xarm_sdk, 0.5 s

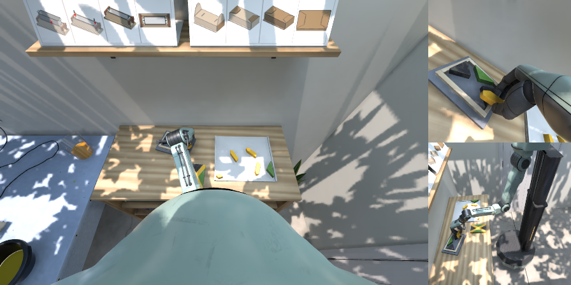R 640 161 75, 0 0 -100, 99 -14 0, 18, tips 19 37 149, 30 74 150, 9 74 150, -13 50 71. Base. Head 0 56. Camera 101 0 891, 56 0 -83, 0 -100 0
arm.set_servo_cartesian([639.6, 161.3, 74.8, -179.9, -0.2, 82.0])
arm.set_gripper_position(130)
arm.move_thumb(19.5, 37.2, 148.8)
arm.move_index(30.3, 74.2, 149.9)
arm.move_middle(8.6, 73.6, 149.9)
arm.move_ring(-13.1, 50.1, 70.9)
base.move(0.0, 0.0, 0.0)
head.move(-0.1, 56.0)

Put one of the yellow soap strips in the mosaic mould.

arm.set_servo_cartesian([649.1, 186.1, 76.4, -180.0, -0.1, 64.2])
arm.set_gripper_position(22)
arm.move_thumb(19.7, 43.0, 147.6)
arm.move_index(29.9, 71.5, 149.1)
arm.move_middle(8.4, 70.4, 148.8)
arm.move_ring(-13.1, 50.2, 70.8)
base.move(0.1, 0.0, 0.0)
head.move(0.1, 56.0)
